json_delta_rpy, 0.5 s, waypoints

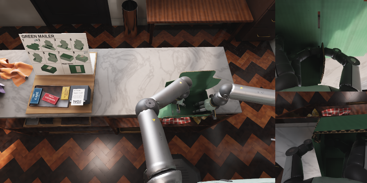R 526 -153 869, 9 -8 -99, 0 100 -8, 4, tips 0 -8 130, 23 91 138, 0 13 130, -23 80 143. L 569 83 873, 7 6 -100, 3 100 6, 2, tips 0 14 129, 23 -90 138, 0 -6 130, -23 -88 141. Base. Camera 200 338 1940, 40 -2 -92, -4 -100 1

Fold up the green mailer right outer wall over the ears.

{"right": {"position": {"x": -0.6, "y": 1.3, "z": -8.2}, "rotation": {"roll": -3.9, "pitch": 1.0, "yaw": -0.2}, "grip": 0.00, "thumb": {"thumb_x": 0.0, "thumb_y": 16.5, "thumb_z": -13.7}, "index": {"index_x": 0.0, "index_y": -3.0, "index_z": 2.0}, "middle": {"middle_x": 0.0, "middle_y": -25.3, "middle_z": -18.0}, "ring": {"ring_x": 0.0, "ring_y": -3.0, "ring_z": 1.7}}, "left": {"position": {"x": -39.0, "y": -18.3, "z": 80.5}, "rotation": {"roll": -9.7, "pitch": -1.9, "yaw": -24.0}, "grip": 0.29, "thumb": {"thumb_x": 0.0, "thumb_y": 16.9, "thumb_z": 1.1}, "index": {"index_x": 0.0, "index_y": -11.1, "index_z": -7.6}, "middle": {"middle_x": 0.0, "middle_y": -20.7, "middle_z": 0.9}, "ring": {"ring_x": 0.0, "ring_y": -10.4, "ring_z": -7.9}}, "base": {"forward": 0.1, "left": 0.0, "turn_left": 0.0}}
